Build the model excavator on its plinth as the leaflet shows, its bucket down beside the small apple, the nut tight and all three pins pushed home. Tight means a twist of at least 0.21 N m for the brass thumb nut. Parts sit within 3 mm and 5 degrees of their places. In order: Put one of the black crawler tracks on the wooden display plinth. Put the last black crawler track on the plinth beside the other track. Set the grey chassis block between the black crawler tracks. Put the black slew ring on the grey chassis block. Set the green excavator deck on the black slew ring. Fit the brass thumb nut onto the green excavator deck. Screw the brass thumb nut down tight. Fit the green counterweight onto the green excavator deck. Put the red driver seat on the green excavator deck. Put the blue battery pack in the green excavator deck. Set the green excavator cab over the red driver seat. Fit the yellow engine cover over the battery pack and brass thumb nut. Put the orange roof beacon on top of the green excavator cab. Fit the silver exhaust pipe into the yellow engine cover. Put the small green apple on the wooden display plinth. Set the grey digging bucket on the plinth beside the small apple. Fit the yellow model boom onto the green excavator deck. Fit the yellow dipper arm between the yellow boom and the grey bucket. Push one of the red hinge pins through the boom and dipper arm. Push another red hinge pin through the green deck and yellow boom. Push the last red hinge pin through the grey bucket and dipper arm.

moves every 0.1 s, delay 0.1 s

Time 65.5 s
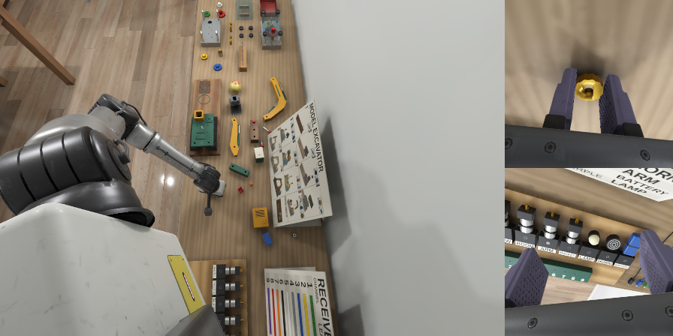C569 R509684171499600498551499414094e441622130 L463730312500600500402500520027e408624334 E561569

L492476533500485500500
L490472542500481500500
L489471548500479500500
L488471550500478500500
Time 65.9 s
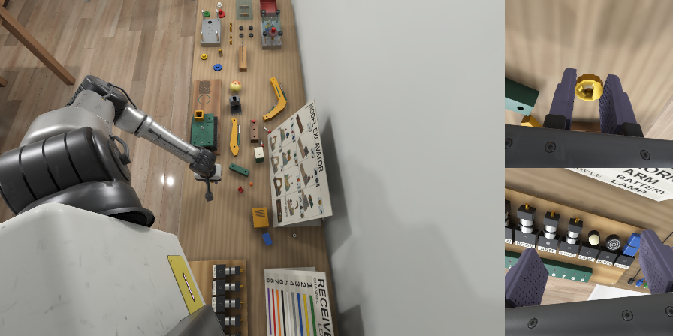C569 R509684171499600498551499414094e441622130 L459719328500600500400500496027e404611342 E561569

L488473551500477500500
L488475551500477500500
L488480552500477500500
L488485553500477500500
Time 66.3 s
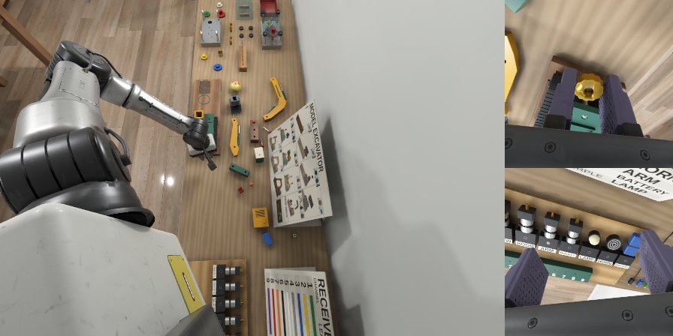C569 R509684171499600498551499414094e441622130 L453707350500600500407500462027e402596349 E561569

L489491551500477500500
L490496547500479500500
L491501538500483500500
L493504527501488500500
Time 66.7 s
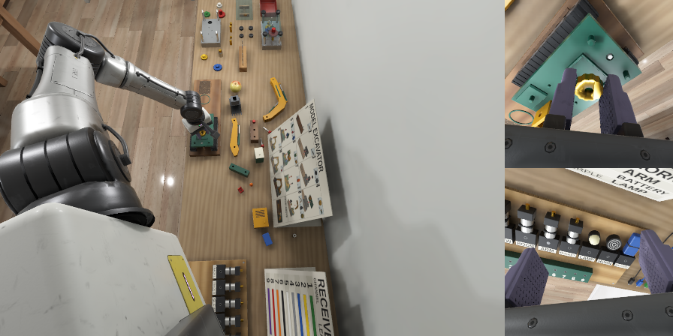C569 R509684171499600498551499414094e441622130 L448704373500600499427500432027e403593350 E561569

L496505516501492501500
L498504509500496501500
hold
L500501501
